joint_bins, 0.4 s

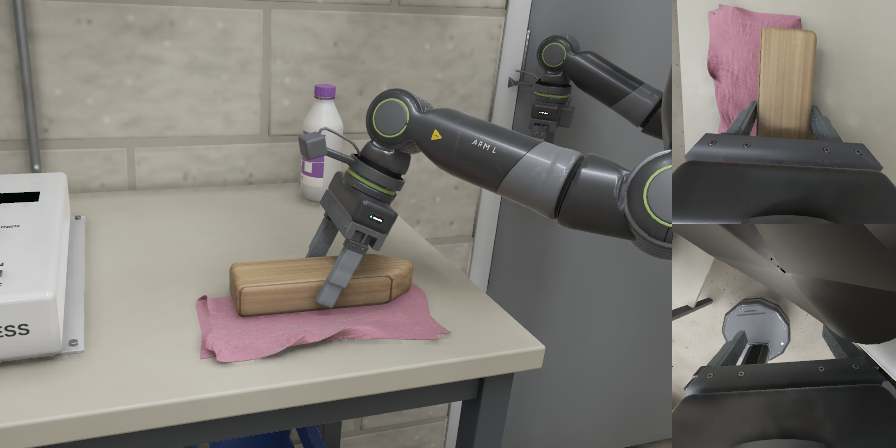R joints -8 -3 122 -3 -114 -3, 325 -234 855, 0 0 -100, 0 -100 0, 110. L joints 0 29 102 11 -83 47, 454 444 847, 31 28 -91, 67 -75 0, 73. Torso joints 811. Camera 129 1100 1207, 40 -84 -37, -89 -44 6

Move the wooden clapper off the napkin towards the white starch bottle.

128 128 128 128 128 128 255 128 127 129 126 127 128 140 128
